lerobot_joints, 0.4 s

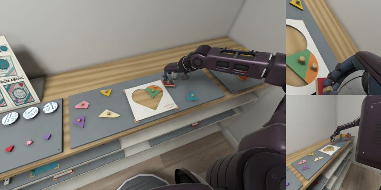R joints 95 77 -111 107 83 -38 5, 480 -307 77, 1 -1 -100, 90 45 0, 4, tips 13 30 104, 20 47 105, 5 48 105, -9 36 48, -18 34 44. Torso joints 635. Base. Head -22 52. Camera 120 -31 529, 57 -23 -79, -37 -93 0
{"j1.pos": 95.5, "j2.pos": 77.3, "j3.pos": -110.6, "j4.pos": 106.6, "j5.pos": 83.1, "j6.pos": -38.2, "j7.pos": 4.9, "grip.pos": 6, "thumb_x.pos": 12.5, "thumb_y.pos": 30.1, "thumb_z.pos": 104.2, "index_x.pos": 20.3, "index_y.pos": 46.8, "index_z.pos": 105.0, "middle_x.pos": 4.8, "middle_y.pos": 47.6, "middle_z.pos": 105.4, "ring_x.pos": -8.6, "ring_y.pos": 35.5, "ring_z.pos": 48.4, "little_x.pos": -18.4, "little_y.pos": 34.2, "little_z.pos": 44.1, "t1.pos": 634.5, "forward.pos": 0.0, "left.pos": 0.0, "turn_left.pos": 0.0, "pan.pos": -21.9, "tilt.pos": 52.0}

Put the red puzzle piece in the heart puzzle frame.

{"j1.pos": 90.8, "j2.pos": 69.6, "j3.pos": -105.3, "j4.pos": 98.5, "j5.pos": 109.8, "j6.pos": -42.6, "j7.pos": -37.2, "grip.pos": 0, "thumb_x.pos": 12.8, "thumb_y.pos": 37.3, "thumb_z.pos": 101.6, "index_x.pos": 19.7, "index_y.pos": 44.9, "index_z.pos": 104.4, "middle_x.pos": 5.0, "middle_y.pos": 43.8, "middle_z.pos": 103.8, "ring_x.pos": -8.7, "ring_y.pos": 35.7, "ring_z.pos": 48.2, "little_x.pos": -18.0, "little_y.pos": 34.2, "little_z.pos": 44.4, "t1.pos": 634.5, "forward.pos": 0.0, "left.pos": -0.1, "turn_left.pos": 0.0, "pan.pos": -21.9, "tilt.pos": 52.0}
